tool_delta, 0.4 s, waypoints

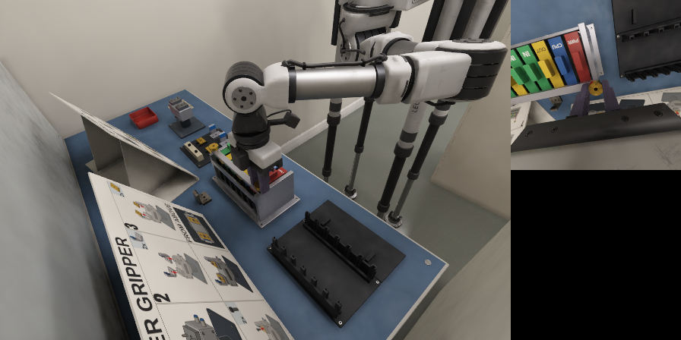R -38 401 382, 0 100 0, 61 0 -79, 23. Base. Camera 535, -8 68 73, 99 12 0

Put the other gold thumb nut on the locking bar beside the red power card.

R500500502500500500477 B500500500
